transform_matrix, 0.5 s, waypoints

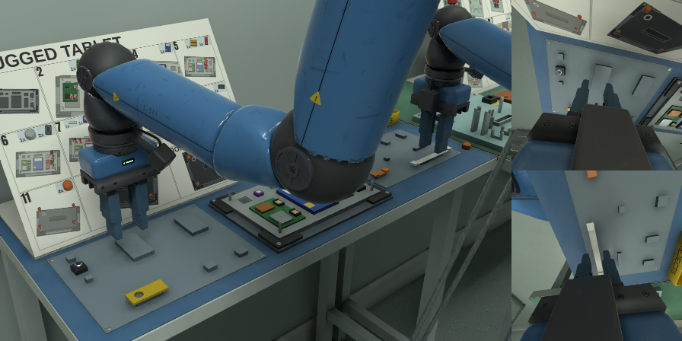R 384 -316 38, -1 0 -100, 100 0 -1, 24. L 476 292 52, 0 0 -100, 2 -100 0, 30. Base. Camera -173 591 487, 69 -57 -45, -64 -77 0
right matrix: 0.004 1.000 -0.006 0.384 1.000 -0.004 -0.002 -0.316 -0.002 -0.006 -1.000 0.038; gripper: 0.024
left matrix: 1.000 0.018 0.001 0.476 0.018 -1.000 -0.004 0.292 0.001 0.004 -1.000 0.052; gripper: 0.030
base: 0.000 0.000 0.000

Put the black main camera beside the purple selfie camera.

right matrix: 0.004 1.000 -0.006 0.384 1.000 -0.004 -0.003 -0.315 -0.003 -0.006 -1.000 0.038
left matrix: 1.000 0.027 -0.001 0.478 0.027 -1.000 -0.001 0.369 -0.001 0.001 -1.000 0.044
